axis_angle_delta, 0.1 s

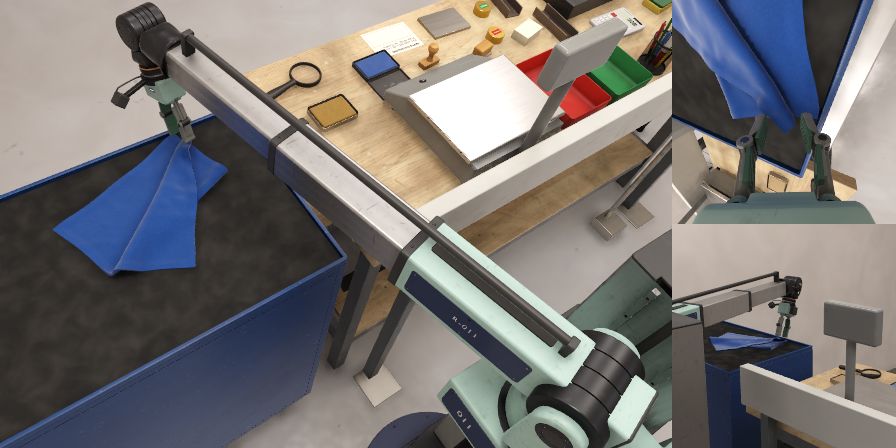R 288 -846 127, -7 36 -93, 19 -91 -37, 43. Base. Camera 580 -17 1117, -38 -40 -83, -83 54 12

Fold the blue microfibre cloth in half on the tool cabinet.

position: 0.2 0.0 2.2; rotation: -0.34 -0.20 0.92 3.8
base: 0.0 0.0 0.0
